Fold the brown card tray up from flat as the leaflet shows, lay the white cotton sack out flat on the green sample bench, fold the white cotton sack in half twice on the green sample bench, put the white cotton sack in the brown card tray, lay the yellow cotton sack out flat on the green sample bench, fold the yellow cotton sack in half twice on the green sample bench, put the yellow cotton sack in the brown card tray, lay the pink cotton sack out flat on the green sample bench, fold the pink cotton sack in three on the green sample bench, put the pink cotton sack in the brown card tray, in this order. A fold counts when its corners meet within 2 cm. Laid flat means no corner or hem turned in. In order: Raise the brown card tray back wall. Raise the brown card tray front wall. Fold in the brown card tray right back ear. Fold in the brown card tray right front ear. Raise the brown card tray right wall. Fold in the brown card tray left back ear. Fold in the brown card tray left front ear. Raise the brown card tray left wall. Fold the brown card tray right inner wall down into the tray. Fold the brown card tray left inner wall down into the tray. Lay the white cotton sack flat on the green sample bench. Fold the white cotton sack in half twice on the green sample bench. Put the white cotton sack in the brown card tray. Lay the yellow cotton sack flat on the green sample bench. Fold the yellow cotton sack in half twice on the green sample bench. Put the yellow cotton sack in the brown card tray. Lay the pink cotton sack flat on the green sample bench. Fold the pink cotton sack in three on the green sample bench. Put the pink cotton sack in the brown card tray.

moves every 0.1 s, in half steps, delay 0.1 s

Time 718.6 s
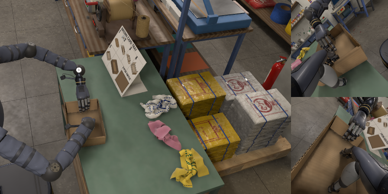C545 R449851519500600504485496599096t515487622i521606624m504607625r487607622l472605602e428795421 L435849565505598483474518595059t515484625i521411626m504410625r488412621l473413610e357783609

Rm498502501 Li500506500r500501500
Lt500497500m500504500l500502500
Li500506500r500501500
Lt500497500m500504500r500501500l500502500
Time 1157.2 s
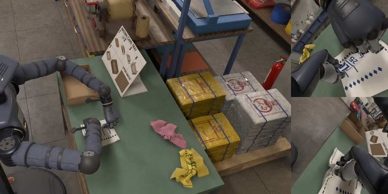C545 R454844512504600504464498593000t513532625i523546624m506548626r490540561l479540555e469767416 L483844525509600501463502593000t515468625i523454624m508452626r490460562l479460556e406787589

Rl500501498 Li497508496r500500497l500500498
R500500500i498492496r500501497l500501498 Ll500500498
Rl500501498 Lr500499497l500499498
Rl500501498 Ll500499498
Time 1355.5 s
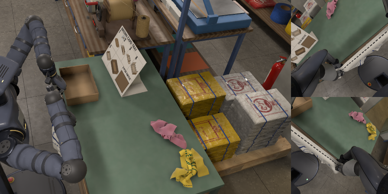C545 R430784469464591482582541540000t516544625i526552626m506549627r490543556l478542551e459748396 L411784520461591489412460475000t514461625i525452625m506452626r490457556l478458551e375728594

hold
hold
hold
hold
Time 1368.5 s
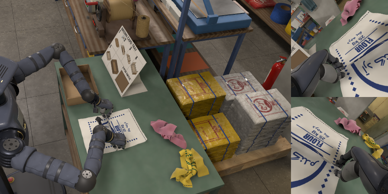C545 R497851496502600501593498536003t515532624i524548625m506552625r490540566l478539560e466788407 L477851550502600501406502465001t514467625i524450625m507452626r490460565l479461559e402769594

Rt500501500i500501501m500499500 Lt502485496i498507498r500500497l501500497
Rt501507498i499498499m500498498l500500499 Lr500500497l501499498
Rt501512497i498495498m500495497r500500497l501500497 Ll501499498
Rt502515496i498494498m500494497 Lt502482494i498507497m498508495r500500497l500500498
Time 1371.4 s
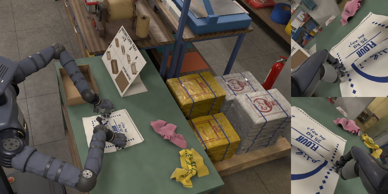C545 R498850496503600501594497535000t515538624i524547625m506547625r490543556l478542551e466788407 L477850550502600500406502465000t515465625i524451625m506451626r489457556l478458551e402769594

hold
hold
Lt505459479i494518491m497519487l500500501
Lt502481492i499500498m500500495r501502503l501501503
Lt500512500i502477502m500478500r501502507l501502507
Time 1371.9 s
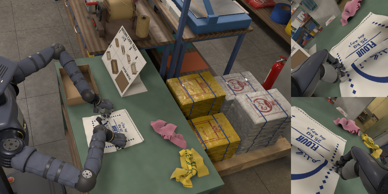C545 R498850496503600501593497535000t515538624i524547625m506547625r490543556l478542551e466788407 L477850550502600500406502465000t515465625i524451625m507451626r489457556l478458551e402769594

L500510504t500526500i502466501m500467500r500502508l501502504
Lt499532501i500472500m499469500
Lt500526499i497474497m499480499r500501503l500500502
Lt500518498i497487497m499493499r500500502l500500502
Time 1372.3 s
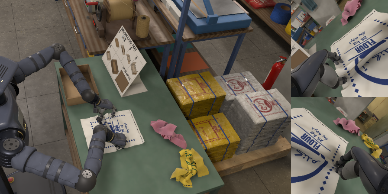C545 R498850496503600501593497535000t515538624i524547625m506547625r490543556l478542551e466788407 L477851550502600501406502465053t515486624i525419626m506417625r490459564l479460556e402770594

Lt500512498i499498499m500501500
Lt499502499i501504501m500501500l500501502
Lt500475500i500514501m500509499r500500498l501500500
Lt502456495i499520499m500517497r500500497l501500497
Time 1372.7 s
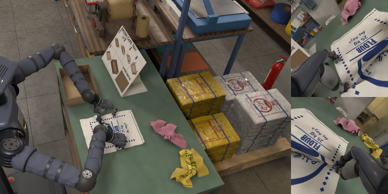C545 R498850496503600501593497535000t515538624i524547625m506547625r490543556l478542551e466788407 L477851550502600501406502465069t516498623i523414625m506414625r490459566l478461559e402770594

Lt503451489i499522497m500521495l501500497
Li499517496m500517496r500500497l501500498
Lt500490497i500511498m500511499r500500497l500500498
Lt499505504i500505500m500504501l500500498
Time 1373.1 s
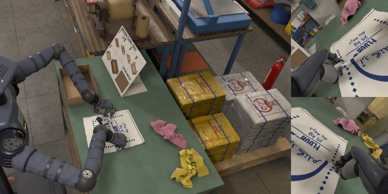C545 R498850496503600501594497535000t515538624i524547625m506547625r490543556l478542551e466788407 L477851551502600501407502465000t518452615i522436622m506436621r490460562l479461556e402770594

Lt498510506i500502501m500500502r500500497l500500498
L502504499t498510505i500501501m500500502l500499498
Lt499508504r500499497l500499498
Lt499506502
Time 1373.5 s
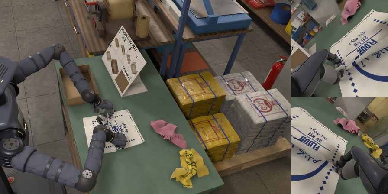C545 R498850496503600501594497535000t515538624i524547625m506547625r490543556l478542551e466788407 L477851550502600501407502465008t516461621i523439624m506437623r490460559l479460553e402770594

Li501499501r500498499l500499500
L500506500t499505502r500499501l500500501
Lt499505502m500499501r500500503l501500502
L500502500i500499501r500501503l501501503
L498498501r500501503
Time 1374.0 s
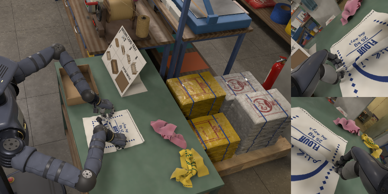C545 R498850496503600501594497535000t515538624i524547625m506547625r490543556l478542551e466788407 L477851550502600501407502465011t515464623i523438625m506437624r490458560l479460554e402770594

L496498502r500501503l500501503
L496500500
L496502497
L499506498r500500501l500500501
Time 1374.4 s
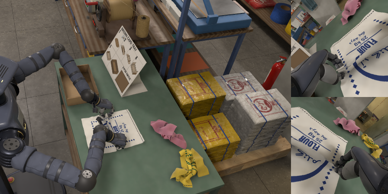C545 R498850496503600501594497535000t515538624i524547625m506547625r490543556l478542551e466788407 L476851550502600501407502465015t515467624i523438625m506437625r490460563l479461557e401770595

hold
L500506500
Lr500500501
hold
Ll500500501
Lt500508502i501494502m500495502
Lt500525503i501478503m501478503r500500501
Lt500540501i501463500m500469502l500500501
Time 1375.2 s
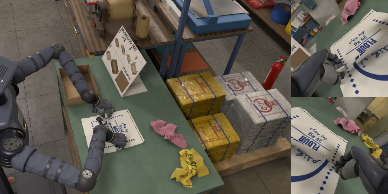C545 R498850496503600501594497535000t515538624i524547625m506547625r490543556l478542551e466788407 L476851550502600501407502465016t515467624i523437626m506436625r490460564l478461558e401770595

Lt500538498i499468498m500466498r500500501
Lt501531494i499479496m500476496
Lt501519494i500492498m500484496
Lt501515495m500488498
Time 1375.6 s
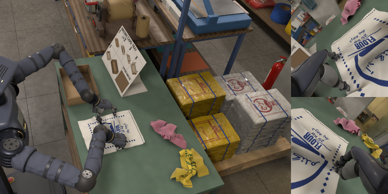C545 R498850496503600501594497535000t515538624i524547625m506547625r490543556l478542551e466788407 L476851550502600501407502464088t515504625i524401626m506402626r490460565l478461559e401770595

Lt500506498
Lt499495502
Lt500489504i500503501m500503501
Lt500483505i499507502m500510502r500500498l501500498
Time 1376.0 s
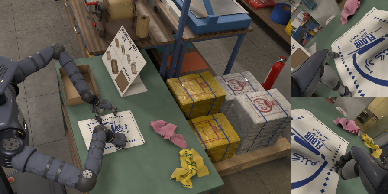C545 R498850496503600501594497535000t515538624i524547625m506547625r490543556l478542551e466788407 L476851550502600501407502465096t515519621i524395625m507389624r490460566l478461559e401770595

Lt500478505i499510502m500514502r500500497
Lt500478504i499509502m500512502l501499497
Li500507501m500509501r500500497
Lt501494501i500503500m500503500r500500497l500500498
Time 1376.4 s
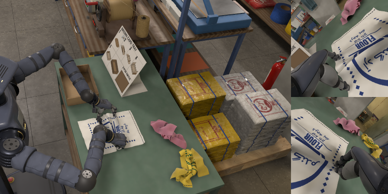C545 R498850496503600501594497535000t515538624i524547625m506547625r490543556l478542551e466788407 L476851550502600500406502465081t515500626i523405627m507402626r491460563l479461557e401770595

Lt501501500i500500499m500499499l500500498
L503506501t501504499i500497498r499500497l500500498
Lt500505499l500499498
Lm500499500r500499499
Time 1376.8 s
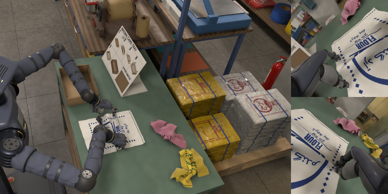C545 R498850496503600501594497535000t515538624i524547625m506547625r490543556l478542551e466788407 L476850550502600500406502465075t515497626i523408627m507405626r491460560l479460555e401770595

L500504500r500499501l500500501
Lt501502499r500499502
Lt501502499m500499500r500500503l501501502
Ll501501502
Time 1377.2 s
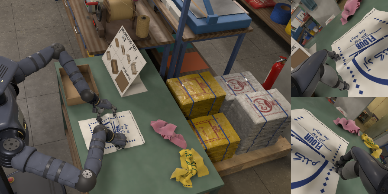C545 R498850496503600501594497535000t515538624i524547625m506547625r490543556l478542551e466788407 L476851550502600501406502465081t514501625i523406626m507403626r490459560l478460554e401770595

Lr500500502l501501502
Lr500500502l500500502
Lm500501500
hold
Lr500500501
Ll500500501
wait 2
L504502500t500498500i500501500m500501500
L504500498t500491501i500505500m500504500r500500499l501500499
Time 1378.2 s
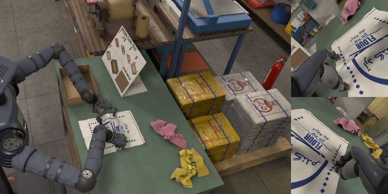C545 R498850496503600501594497535000t515538624i524547625m506547625r490543556l478542551e466788407 L476851550502600501407502465083t515502625i523406626m507403626r490459564l478460558e401770595

L505498497t501482501i500509500m500509499r500500497l501500498
L507498496t501476500i500512500m500512499
L505498497t501479498i500511500m500511499r500500497l500500498
L504500498t501483497i500512499m500511499r500500497l500500498
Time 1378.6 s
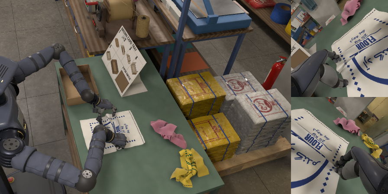C545 R498850496503600501594497535000t515538624i524547625m506547625r490543556l478542551e466788407 L477850550502600501406502465058t515486626i523415626m507412625r490459562l479460557e401770595

Lt501483495i499516498m499516498l500499498
R502502499500500500500 Lt499503501i501502500m500502501r500501506l500501504
Lt499504502i501503501m500503502l500501505
Lt499504502i501502501m500502501
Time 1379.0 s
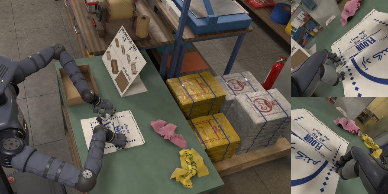C545 R498850496503600501594497535000t515538624i524547625m506547625r490543556l478542551e466788407 L477850549502600501406502465024t516468622i523430624m506427624r490460561l479460555e402770594

R500502500 Lm500505500
Lt500496500i500506500m500505500
Lt500496500i500505500m500505500
L500500500i500506500m500505500
